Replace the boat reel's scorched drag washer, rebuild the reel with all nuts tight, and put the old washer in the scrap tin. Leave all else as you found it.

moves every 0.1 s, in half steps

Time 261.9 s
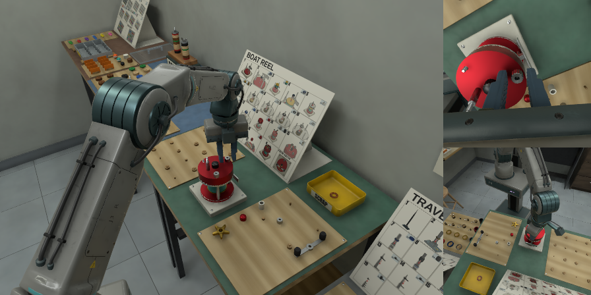C537 R496654438500600500596500527025e462566362

R500500500500388500500e518504491
R500500500500388500500
R498500501501390502500
R500500500501390502500
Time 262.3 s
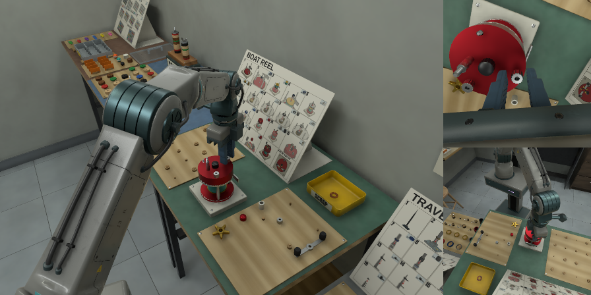C537 R495654438500600500549500587025e467567360

R502500499500396500500
R499498498500432500500
hold
R500500500
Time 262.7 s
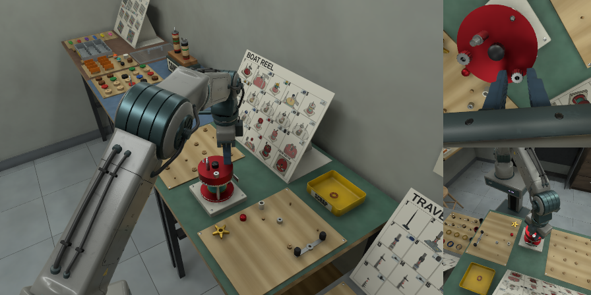C537 R496654438500600500502500600025e470568358

hold
R500500500500500500475
hold
hold
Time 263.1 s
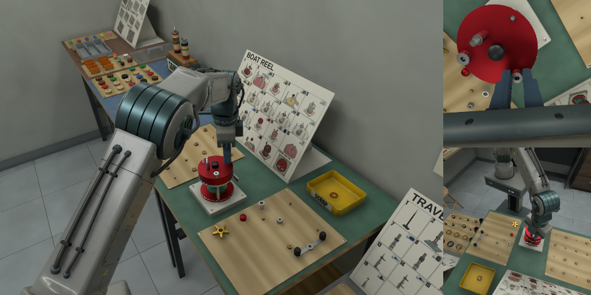C537 R496654438500600500502500600014e470568358

hold
R500498500500508500500
R500498500500544500500
R500498500500584500500
